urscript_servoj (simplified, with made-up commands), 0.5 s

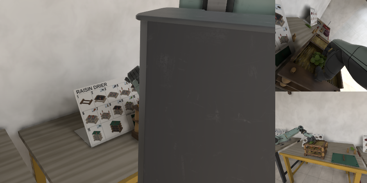R joints -49 36 71 -42 -89 65, 629 422 189, 14 -4 -99, 92 -37 14, 33, tips 22 21 134, 21 93 135, 8 54 76, -14 52 67. Torso joints 679. Base. Camera -414 -35 782, 80 44 -41, 49 -87 1
servoj([-0.8584, 0.6362, 1.2467, -0.7346, -1.5603, 1.1307])
rq_move(181)
set_thumb([0.022, 0.021, 0.134])
set_index([0.021, 0.093, 0.135])
set_middle([0.008, 0.054, 0.076])
set_ring([-0.014, 0.052, 0.067])
set_torso([0.679])
set_base([0.000, 0.000, 0.0000])

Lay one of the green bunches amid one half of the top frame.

servoj([-0.8842, 0.7217, 1.2400, -0.7329, -1.6654, 1.0743])
rq_move(172)
set_thumb([0.021, 0.018, 0.134])
set_middle([0.008, 0.053, 0.081])
set_ring([-0.014, 0.050, 0.071])
set_base([0.000, 0.000, 0.0006])
